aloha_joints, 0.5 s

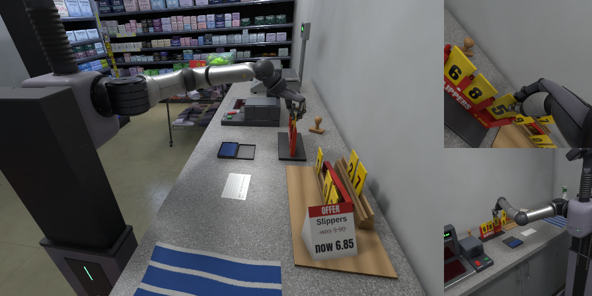R joints 85 10 -97 97 105 -57 -19, 295 -636 158, -3 -10 -99, -1 -99 10, 0, tips 13 36 105, 19 46 105, 6 46 106, -8 36 47. Torso joints 843. Base. Camera -490 -554 484, 84 21 -50, 20 -98 -6
[1.479, 0.171, -1.690, 1.691, 1.839, -0.991, -0.327, 0.00, 0.013, 0.036, 0.105, 0.019, 0.046, 0.105, 0.006, 0.046, 0.106, -0.008, 0.036, 0.047, 0.843, 0.000, 0.000, 0.000]

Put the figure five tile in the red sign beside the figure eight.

[1.441, 0.165, -1.644, 1.693, 1.882, -0.955, -0.329, 0.00, 0.016, 0.056, 0.095, 0.017, 0.036, 0.101, 0.004, 0.035, 0.100, -0.008, 0.035, 0.047, 0.844, 0.000, 0.000, 0.000]
